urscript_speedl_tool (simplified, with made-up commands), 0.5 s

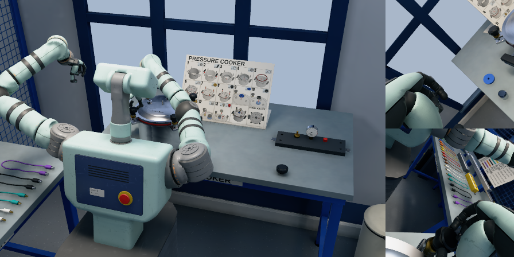R -257 889 1602, -2 100 0, -85 -2 -53, 20, tips 14 16 91, 14 61 92, 5 36 62. L -476 783 1679, 0 100 0, -32 0 -95, 28, tips 13 -11 91, 13 -67 92, 6 -37 62. Base. Camera 1924, -1 52 85, 100 1 0

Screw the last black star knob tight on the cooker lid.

right: speedl(in_tool([0.001, -0.003, -0.001, 0.01, 0.01, 1.55]), a=5)
right: rq_move(242)
right: set_thumb([-0.001, 0.017, -0.004])
right: set_index([0.001, -0.012, -0.005])
right: set_middle([0.000, 0.000, -0.010])
left: speedl(in_tool([0.002, 0.000, 0.000, 0.00, 0.00, 0.00]), a=5)
left: rq_move(166)
left: set_thumb([0.000, 0.000, 0.000])
left: set_index([0.000, 0.000, 0.000])
left: set_middle([0.000, 0.000, 0.000])
set_base([0.000, 0.000, 0.000])
